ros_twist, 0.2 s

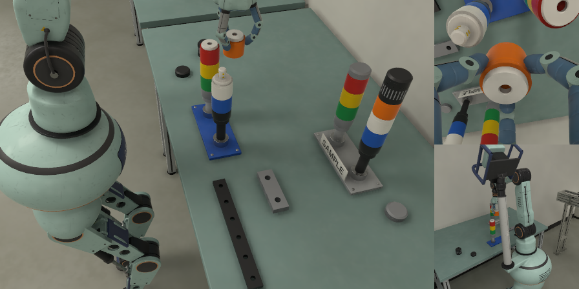R 370 -8 300, 0 0 -100, 70 71 1, 41, tips 0 -28 146, 23 14 145, -27 16 146. Base. Camera 132 -787 804, 17 66 -73, 97 -24 1

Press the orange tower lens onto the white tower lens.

twist: {linear: {x: -0.110, y: -0.153, z: 0.066}, angular: {x: 0.00, y: 0.00, z: 0.00}}
gripper: {position: 0.026}
thumb: {thumb_x: 0.000, thumb_y: 0.000, thumb_z: 0.000}
index: {index_x: 0.000, index_y: 0.000, index_z: 0.000}
middle: {middle_x: 0.000, middle_y: 0.000, middle_z: 0.000}
cmd_vel: {linear: {x: 0.000, y: 0.000}, angular: {z: 0.00}}
